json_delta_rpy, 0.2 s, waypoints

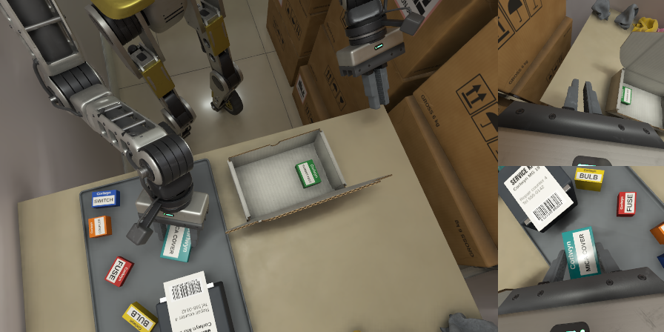R 503 -336 71, 30 -39 -87, -79 -61 0, 53. L 576 135 133, 75 -18 -64, -24 -97 0, 11. Base. Camera 607 -250 642, -20 19 -96, 67 74 1

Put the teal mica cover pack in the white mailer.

{"right": {"position": {"x": -7.2, "y": 9.0, "z": 43.3}, "rotation": {"roll": 0.0, "pitch": 0.1, "yaw": 0.6}, "grip": 0.43}, "left": {"position": {"x": 0.0, "y": 0.0, "z": -0.1}, "rotation": {"roll": 0.0, "pitch": 0.0, "yaw": -0.1}}, "base": {"forward": -0.1, "left": 0.0, "turn_left": 0.0}}
